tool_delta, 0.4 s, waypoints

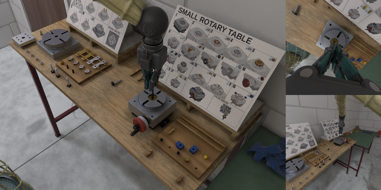R 30 608 656, 1 100 1, 87 0 -49, 4. Base. Camera 1650, 0 71 70, 100 0 0

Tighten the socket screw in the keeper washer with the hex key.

R501497501501499518496
